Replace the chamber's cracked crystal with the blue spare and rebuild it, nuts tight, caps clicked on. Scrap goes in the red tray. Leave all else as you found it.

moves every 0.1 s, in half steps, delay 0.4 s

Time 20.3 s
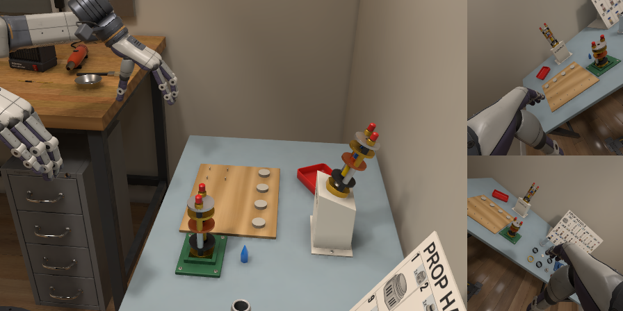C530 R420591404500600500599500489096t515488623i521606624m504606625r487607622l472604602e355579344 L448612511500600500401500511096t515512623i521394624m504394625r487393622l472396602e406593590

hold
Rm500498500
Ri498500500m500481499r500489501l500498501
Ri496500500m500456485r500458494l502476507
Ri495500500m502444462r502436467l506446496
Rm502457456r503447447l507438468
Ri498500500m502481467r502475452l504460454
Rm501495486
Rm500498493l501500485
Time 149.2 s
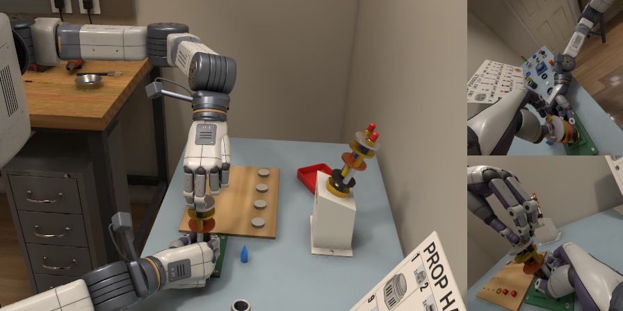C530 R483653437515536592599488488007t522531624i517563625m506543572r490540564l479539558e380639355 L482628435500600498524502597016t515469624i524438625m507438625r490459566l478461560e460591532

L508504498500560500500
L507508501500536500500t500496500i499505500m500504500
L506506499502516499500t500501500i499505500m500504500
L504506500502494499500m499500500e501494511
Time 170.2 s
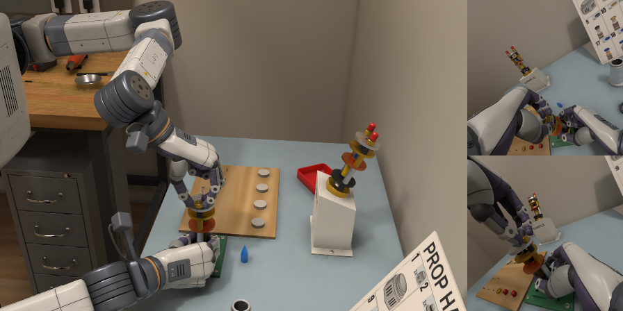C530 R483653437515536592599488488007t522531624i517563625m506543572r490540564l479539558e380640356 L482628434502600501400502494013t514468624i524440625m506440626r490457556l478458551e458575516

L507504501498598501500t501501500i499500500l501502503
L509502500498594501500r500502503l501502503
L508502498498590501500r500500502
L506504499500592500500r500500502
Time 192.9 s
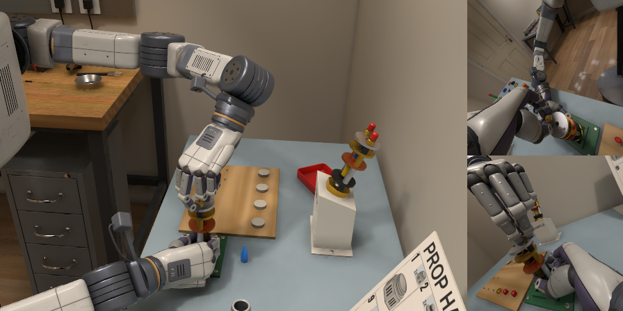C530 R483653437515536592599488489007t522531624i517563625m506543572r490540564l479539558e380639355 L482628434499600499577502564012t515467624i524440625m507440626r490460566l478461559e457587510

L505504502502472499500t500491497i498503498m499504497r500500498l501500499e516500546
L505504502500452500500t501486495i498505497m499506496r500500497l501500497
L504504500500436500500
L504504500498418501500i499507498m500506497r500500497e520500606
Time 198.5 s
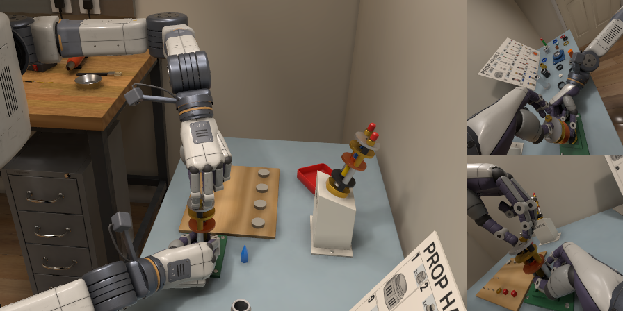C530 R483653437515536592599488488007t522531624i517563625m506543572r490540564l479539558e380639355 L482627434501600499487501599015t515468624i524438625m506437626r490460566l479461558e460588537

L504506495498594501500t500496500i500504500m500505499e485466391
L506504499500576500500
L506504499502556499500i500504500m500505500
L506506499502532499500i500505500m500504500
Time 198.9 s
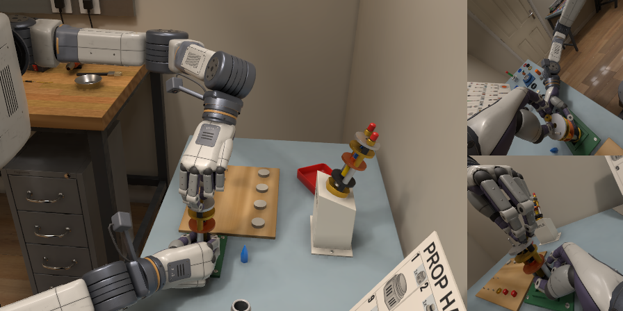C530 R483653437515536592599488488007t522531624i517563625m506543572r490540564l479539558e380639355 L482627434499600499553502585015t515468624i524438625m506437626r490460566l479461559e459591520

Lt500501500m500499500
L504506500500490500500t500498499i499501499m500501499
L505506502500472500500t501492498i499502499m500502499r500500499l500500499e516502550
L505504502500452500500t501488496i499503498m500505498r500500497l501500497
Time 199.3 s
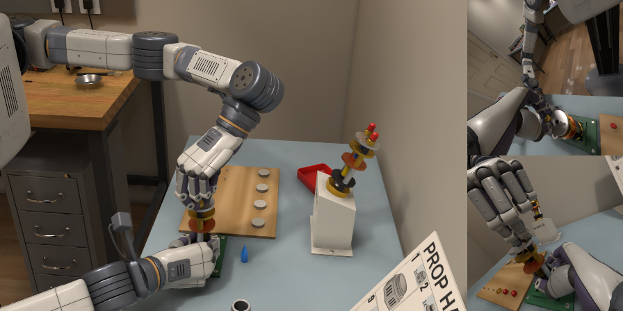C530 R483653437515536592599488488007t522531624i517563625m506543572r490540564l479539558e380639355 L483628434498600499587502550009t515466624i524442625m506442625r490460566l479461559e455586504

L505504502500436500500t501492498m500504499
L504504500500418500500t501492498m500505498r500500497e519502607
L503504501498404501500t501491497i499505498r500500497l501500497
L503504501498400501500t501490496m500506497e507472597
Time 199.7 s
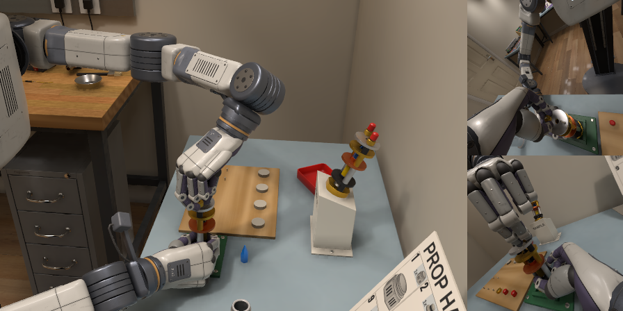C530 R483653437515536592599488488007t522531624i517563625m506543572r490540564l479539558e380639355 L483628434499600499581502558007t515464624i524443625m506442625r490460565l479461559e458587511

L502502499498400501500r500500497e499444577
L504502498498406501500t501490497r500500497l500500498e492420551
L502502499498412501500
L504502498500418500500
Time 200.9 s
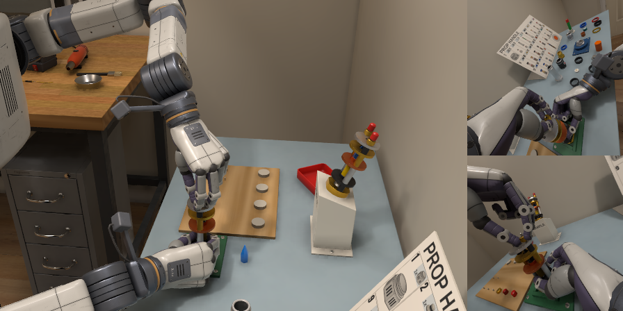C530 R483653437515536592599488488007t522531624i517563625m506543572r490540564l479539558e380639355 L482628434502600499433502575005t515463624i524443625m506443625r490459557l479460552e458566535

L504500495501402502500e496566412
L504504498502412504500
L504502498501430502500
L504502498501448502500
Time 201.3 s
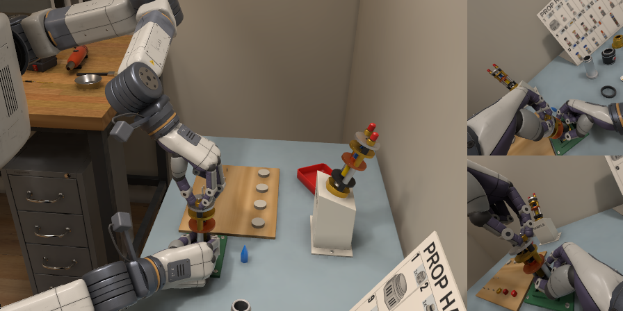C530 R483653437515536592599488488007t522531624i517563625m506543572r490540564l479539558e380639355 L482628434502600499401502513005t515463624i524443625m506443625r490458557l478459551e456565520

L504502498501468502500t500494498i500504499m500503498
L504504500501484502500
hold
L504502500500500500500
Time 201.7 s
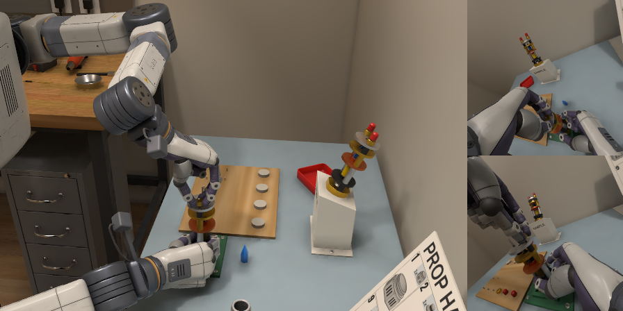C530 R483653437515536592599488488007t522531624i517563625m506543572r490540564l479539558e380639355 L482627434502600501413502451005t515463624i523443625m506443625r490457556l478458550e454575503

L504502498
hold
L504498498
L504490498
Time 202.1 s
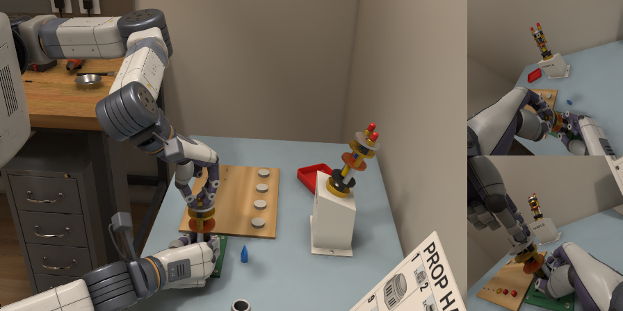C530 R483653437515536592599488488007t522531624i517563625m506543572r490540564l479539558e380639355 L482627434501600501419502441006t515464624i524443625m506443624r490457556l478458550e453575501

L504476500
L504470503500502500500
L505470515500506500500
L504478529500510500500
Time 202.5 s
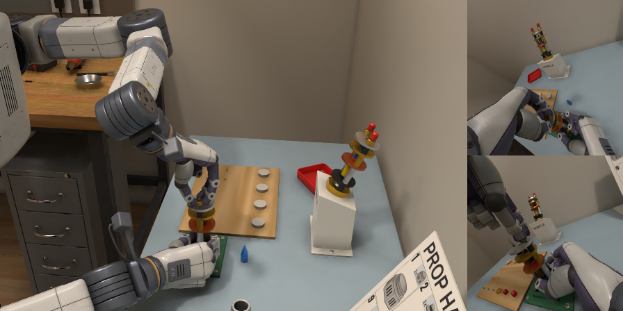C530 R483653437515536592599488488007t522531624i517563625m506543572r490540564l479539558e380639355 L482626434502600501419502442006t515464624i524443625m506443624r490457556l478458550e453575501

L503486550500518500500e517480565
L502496566501524502500e517468586
L501508587501530502500e515464609
L501516598501534502500e512478626
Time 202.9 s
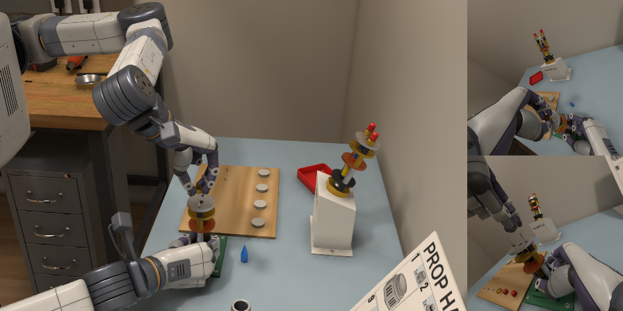C530 R483653437515536592599488488007t522531624i517563625m506543572r490540564l479539558e380639355 L482620436502600501417502445006t515464624i524443625m506443624r490457556l478458550e454571505

L500528606501536502500e508498635
L501536607501536502500t500492498m500504499e500512641
L502546605500536500500t500491497i498505498e490518640
L501552603500536500500t500490496m500505498e482538637
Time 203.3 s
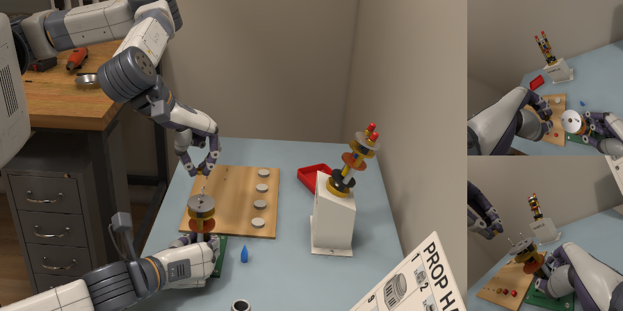C530 R483653437515536592599488488007t522531624i517563625m506543572r490540564l479539558e380639355 L481621452502600501407502462006t515464624i524443625m506443624r490457556l478458550e457566525

L501560598501534502500t500490497
L502566593501532502500t501490497
L502574580501528502500
L501576564500524500500
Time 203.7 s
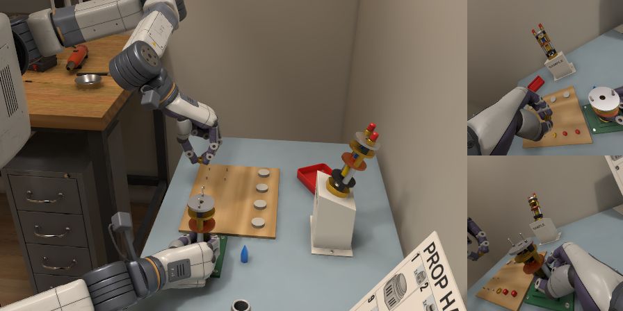C530 R483653437515536592599488488007t522531624i517563625m506543572r490540564l479539558e380639355 L481628473503600500401503486006t515464624i523443625m506443625r490457556l478458550e456570553

L502574544500516500500
L503566528500510500500e484532531
L505554513e494522514
L505540504e499518503
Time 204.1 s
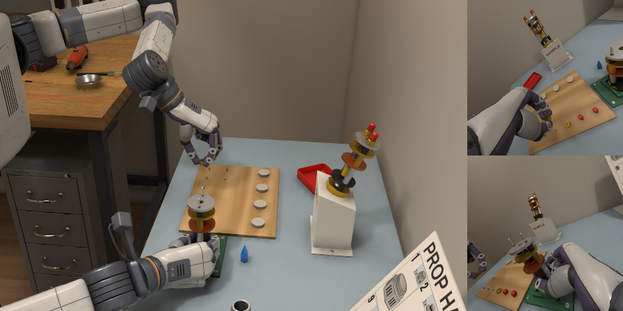C530 R483653437515536592599488488007t522531624i517563625m506543572r490540564l479539558e380639355 L480642490502600500400502507006t514464624i523443625m506443625r490457556l478458550e449579574

L504528500e503510496
L504518498e502508499
L505510497
hold
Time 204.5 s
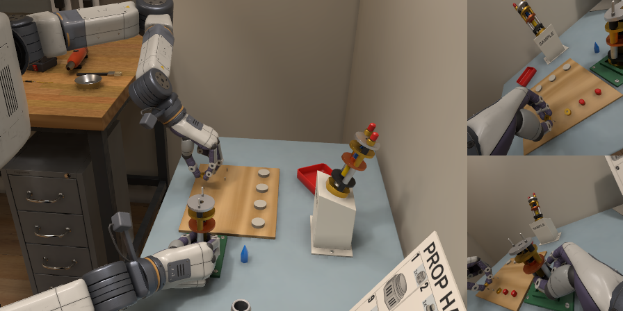C530 R483653437515536592599488488007t522531624i517563625m506543572r490540564l479539558e380638355 L480653494502600500401502511006t514464624i523443625m506443625r490457556l478458550e447585578

hold
hold
hold
hold
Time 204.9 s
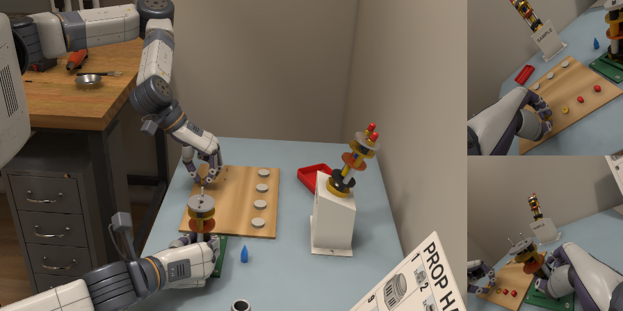C530 R483653437515536592599488488007t522531624i517563625m506543572r490540564l479539558e380639355 L480655494502600500401502511006t514464624i523443625m506443625r490457556l478458550e447586577

L503502501
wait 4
L504504498
L504506498
L504510498
L504512500
L504512500
L504512498500502500500
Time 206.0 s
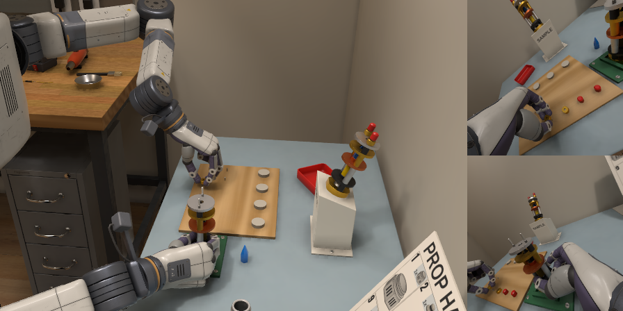C530 R483653437515536592599488488007t522531624i517563625m506543572r490540564l479539558e380639355 L480655494502600500401502511006t514464624i523443625m506443625r490457556l478458550e447586578

L504512498
hold
hold
hold
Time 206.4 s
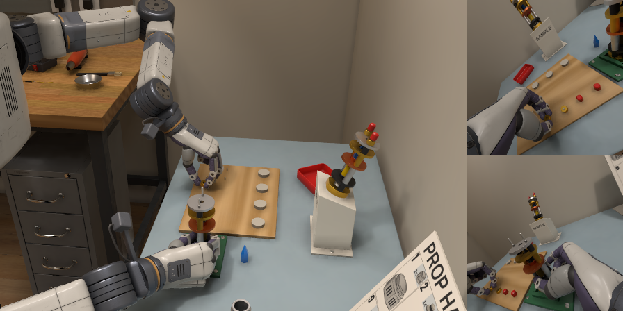C530 R483653437515536592599488488007t522531624i517563625m506543572r490540564l479539558e380639355 L480657494502600500401502511006t514464624i523443625m506443625r490457556l478458550e447587577

Lt501495499i500502499m500503499
Lt500499500i500501500m500501500
Lt500502500i500498500m500498500
Lt500504500i500496500m500496500
Lt500506500i500494500m500493500r500501502l500501501
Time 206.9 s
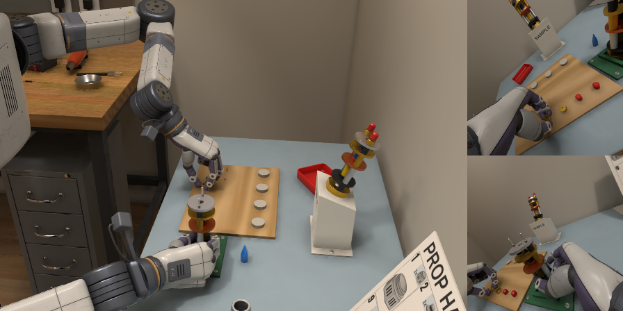C530 R483653437515536592599488488007t522531624i517563625m506543572r490540564l479539558e380639355 L480658494503600500401503512006t514464624i523443625m506443625r490457556l478458550e447588577

Li500494500m500494500r500503504l501502505
Lr500501505l500501504
Lr500501503l501502504
L504500500r500501506l501501504
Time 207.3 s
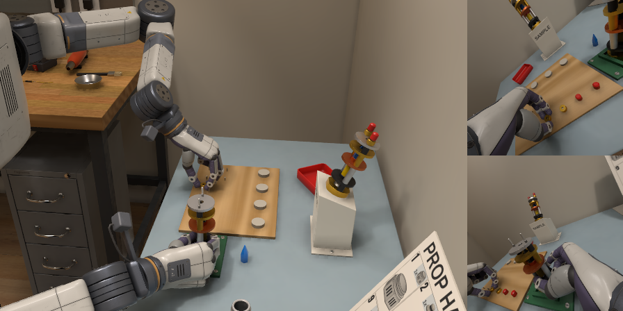C530 R483653437515536592599488488007t522531624i517563625m506543572r490540564l479539558e380639355 L480658494503600500401503512012t515467624i524440625m506440625r490457556l478458551e447588577

L504494500r500501505l501501504
L502484499
L502474499r500500502
L504464498l500500501
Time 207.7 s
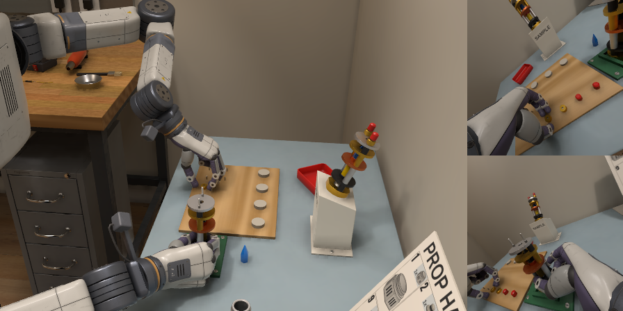C530 R483653437515536592599488488007t522531624i517563625m506543572r490540564l479539558e380639355 L480658494503600500401503512021t514471624i524435625m506435625r490459561l478461555e447588578

L506460495e500470500
L504460491
L504462487
L503468485
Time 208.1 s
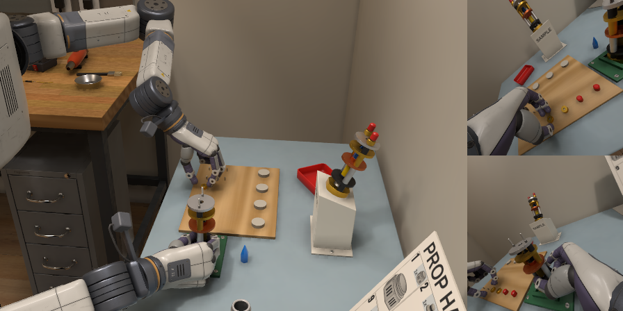C530 R483653437515536592599488488007t522531624i517563625m506543572r490540564l479539558e380639355 L480654494503600500401503512021t515471624i524435625m506435625r490460566l479461559e447585578

L503476485
L505486488
hold
hold
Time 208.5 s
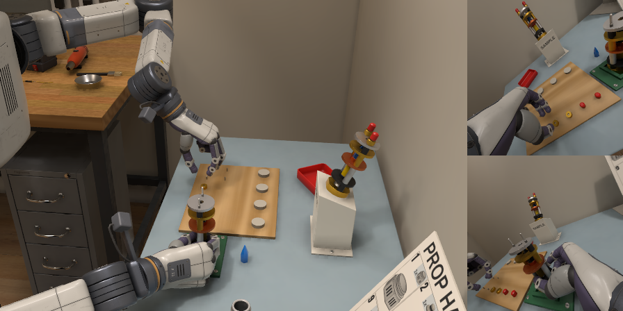C530 R483653437515536592599488488007t522531624i517563625m506543572r490540564l479539558e380638355 L480647493503600500401503512021t514471624i524435625m506435625r490460566l479461559e447581577

hold
hold
hold
Lt500504501i500494502m500504498
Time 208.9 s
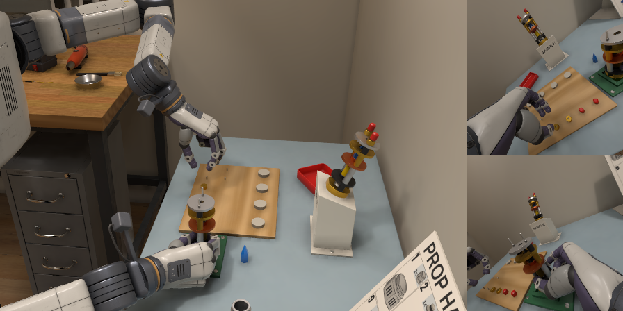C530 R483653437515536592599488488007t522531624i517563625m506543572r490540564l479539558e380638355 L480643491503600500401503512021t515471624i524435625m506435625r490460566l479461559e448579576

Lt500517502i498481503m499515486
Lt500531501i497468501m499522467
Lt501535498i494467497m500518460
Lt501526497i494477496m501507468
Li495489497m501501484
Lm501500494
Lm500499495
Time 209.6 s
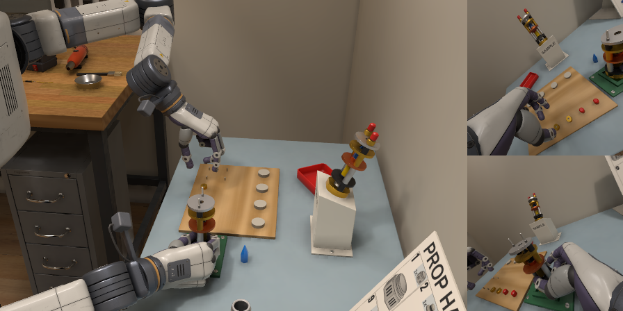C530 R483653437515536592599488488007t522531624i517563625m506543572r490540564l479539558e380638355 L480643491503600500401503512045t514492626i522411628m505454602r490460566l479461559e448579576

L504502498t500491501i499505501
L504496498t499489501i499512501
L503486496t500486501i500512501
L504472491t500488500i500509500
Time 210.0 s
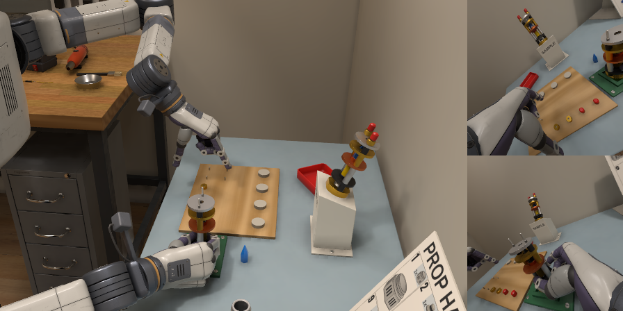C530 R483653437515536592599488488007t522531624i517563625m506543572r490540564l479539558e380638355 L480643491503600500401503512070t515512623i516395624m506458578r490460566l479461559e448579576

L504460482t500497500i500505500
L506450463t500495500i500504500m500500499r500500499e512466467
L507442443t500497500m501500500r499500500
L508442419i500503500m501500500r500500501
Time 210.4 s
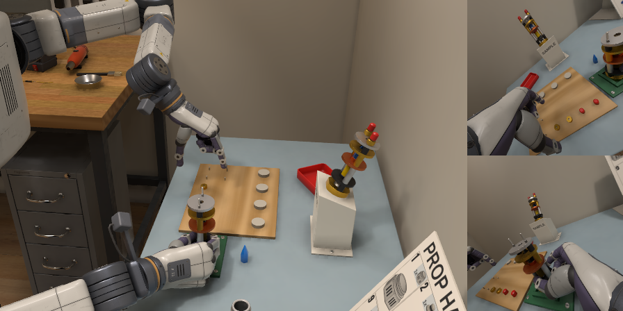C530 R483653437515536592599488488007t522531624i517563625m506543572r490540564l479539558e380638355 L480641490503600500401503512052t515499625i515408626m506456574r490460566l479461559e448578576

L509446403i500501500m500500501r500500501
L510456392t500494500i500506500m500500499r500500499l500500499e530468395
L509464385t500499500i500501500m499500500r500500499l501500500e525474386
L510472383t500493500i500506500m500500498r500500498l500500499e519480383
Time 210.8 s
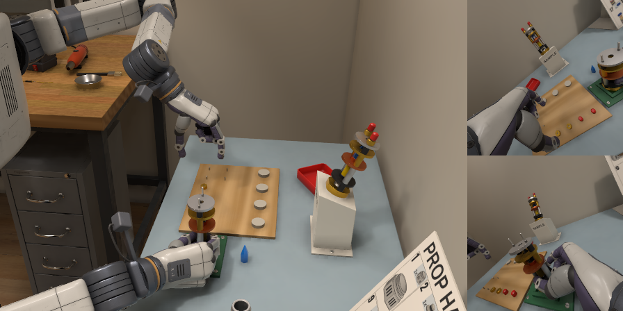C530 R483653437515536592599488488007t522531624i517563625m506543572r490540564l479539558e380639355 L480630482503600500401503512044t515493625i515412626m506456574r490460566l479461559e452571566

L509484390t500502500i500498500m500500501r500500501l500500501e512490391
L508496402r500500501e506496402
L507506418m500500501
L509518442
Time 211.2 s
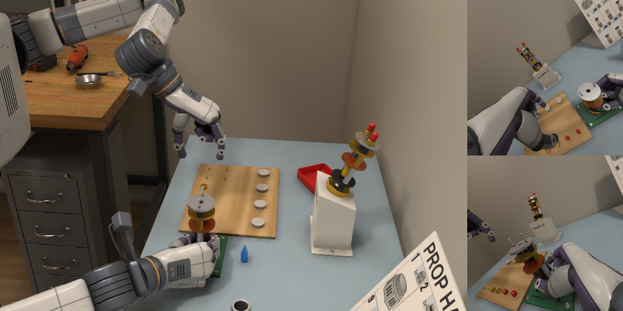C530 R483653437515536592599488488007t522531624i517563625m506543572r490540564l479539558e380639355 L482622464502600500401502512038t515489625i515416626m506456574r490460566l478461559e456567550

L507526461
L506536481
L505538493
L504532500
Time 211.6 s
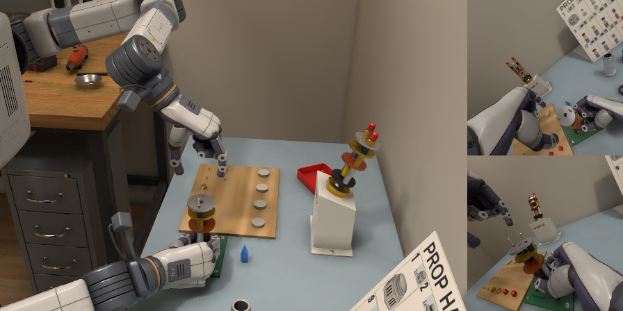C530 R483653437515536592599488488007t522531624i517563625m506543572r490540564l479539558e380639355 L482620442502600500401502512040t515491625i515415626m506456574r490460566l478461560e458567528

L504520500
L504512500
L504508500
hold
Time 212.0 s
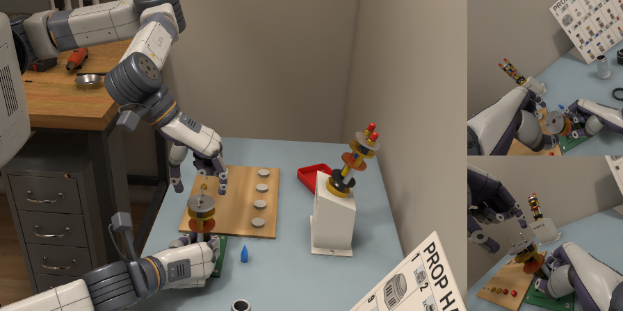C530 R483653437515536592599488488007t522531624i517563625m506543572r490540564l479539558e380639355 L483626439502600500401502512041t515491625i515415626m506456574r490460566l478461560e458570525

hold
hold
L504508498
L504512498501498502500
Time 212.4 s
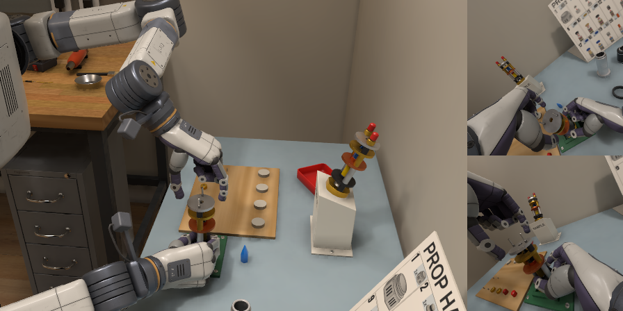C530 R483653437515536592599488488007t522531624i517563625m506543572r490540564l479539558e380639355 L483628439503600500401503512041t515491625i515415626m506456574r490460566l478461560e459571525

L504518498
L504518498
L504516498
L504512498
hold
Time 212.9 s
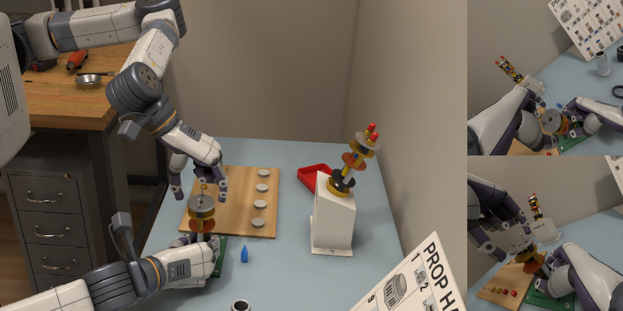C530 R483653437515536592599488488007t522531624i517563625m506543572r490540564l479539558e380639355 L483629439502600500401502511041t515491625i515414626m506456574r490460566l478461560e459572525

hold
Lt500495500i500503500
hold
Li500503500
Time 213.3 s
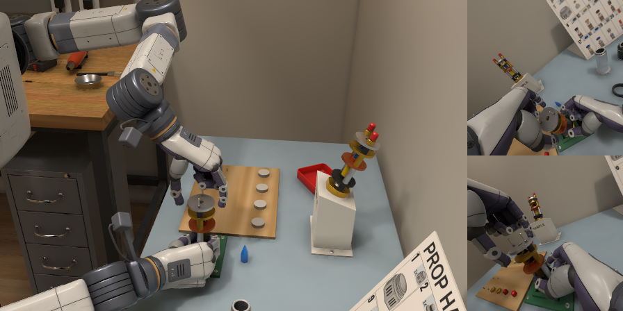C530 R483653437515536592599488488007t522531624i517563625m506543572r490540564l479539558e380639355 L483632439502600500401502511041t515491625i515414626m506456574r490460566l478461560e459573524

Lt500496500i500504500
Li500504500
Lt500497500i500504500
Lt500497500i500505500
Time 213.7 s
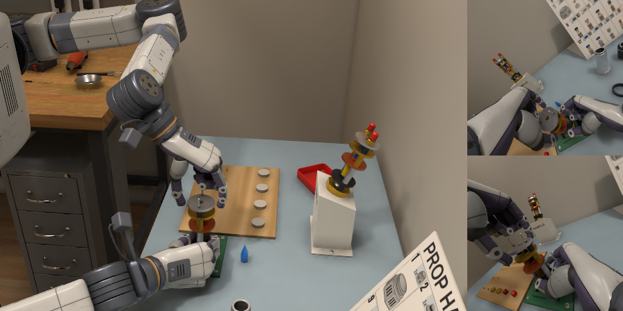C530 R483653437515536592599488488007t522531624i517563625m506543572r490540564l479539558e380639355 L483632439502600500401502511035t515487625i515417626m506456574r490460566l478461560e459573524

Lt500496500i500505500
Lt500499500i500502500
Lt501494499i501506499m500500498r500500498l501500499
Lt501490498i501510498m500500497r500500497l501500497
Lt501489498i501511498m500500497
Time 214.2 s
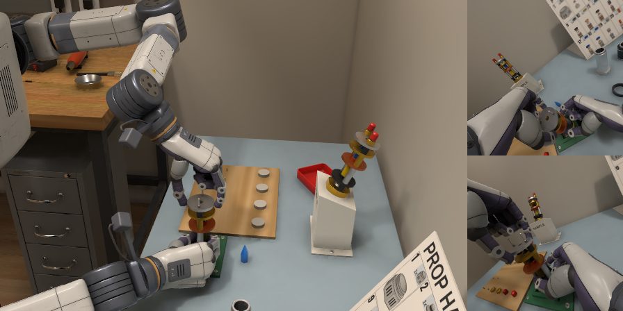C530 R483653437515536592599488488007t522531624i517563625m506543572r490540564l479539558e380639355 L483632439502600500401502511030t515484625i515422626m506456574r490460566l478461560e459573524

Lt501488498i501512498m500500497r500500497
Lm500500497r500500497l501499497
Lm500500497
Lm500500497r500500497
Lm500500497r500500497l500500498
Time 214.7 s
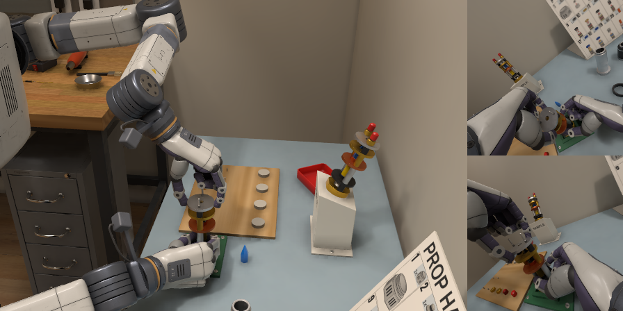C530 R483653437515536592599488488007t522531624i517563625m506543572r490540564l479539558e380639355 L483632439502600500401502511028t515483624i515423625m506456571r490460563l479461557e459573524

hold
L504500500t501486498i501514498m500500497r500499497l500500498
L504494500i501515498m500500497l500499498e497486499
L504486500t501485498e497484504
L504482498m500499498r500499499
